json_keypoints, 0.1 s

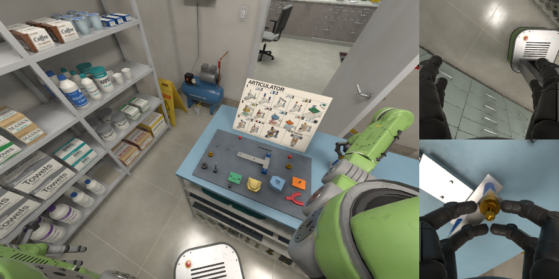R 387 -723 80, 1 -6 -100, 99 12 0, 28, tips 18 -22 131, 18 22 131, -18 9 131, -18 -9 131. L 202 461 87, 0 0 -100, 0 -100 0, 126, tips 18 74 147, 18 -74 147, -18 -74 147, -18 74 147. Base. Head -10 50. Camera 108 -15 698, 63 -11 -77, -17 -98 0
{"right": {"points": [385.8, -715.0, 199.4, 362.7, -725.6, 79.6, 410.5, -719.6, 79.6], "thumb": [18.3, -22.2, 131.0], "index": [18.4, 22.0, 130.6], "middle": [-18.4, 8.7, 130.8], "ring": [-18.4, -8.8, 130.8]}, "left": {"points": [202.5, 461.1, 207.1, 202.3, 388.1, 87.0, 202.3, 534.2, 87.1], "thumb": [18.4, 74.0, 146.6], "index": [18.4, -74.1, 146.5], "middle": [-18.4, -74.1, 146.5], "ring": [-18.4, 74.1, 146.5]}, "base": [0.0, 0.0, 0.000], "head": [-0.174, 0.877]}

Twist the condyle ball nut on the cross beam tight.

{"right": {"points": [385.6, -715.0, 199.8, 363.5, -724.7, 80.1, 408.8, -720.3, 80.0], "thumb": [18.3, -17.3, 129.5], "index": [18.4, 17.0, 128.5], "middle": [-18.4, 1.7, 128.3], "ring": [-18.4, -1.8, 128.3]}, "left": {"points": [202.2, 461.1, 207.1, 202.0, 388.0, 87.2, 202.0, 534.1, 87.1]}}
